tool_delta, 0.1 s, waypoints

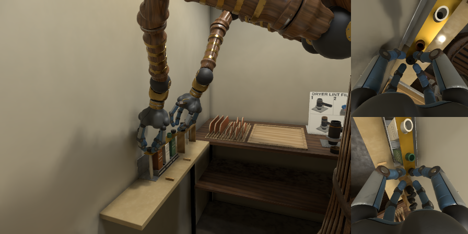R 3 371 1185, -45 88 16, -19 -27 94, 34, tips 0 -27 179, 27 0 179, 0 27 179, -27 0 179. L -126 391 968, -22 97 10, 64 7 77, 34, tips 0 27 179, 27 0 179, 0 -26 179, -27 0 179. Base. Camera 552, -1 27 96, 100 4 0

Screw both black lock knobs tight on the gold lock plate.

R500500500502496480500i499500499m500499500r500500500 L500500500500500500499t500500500i499500498m500501500r500500499 B499501500
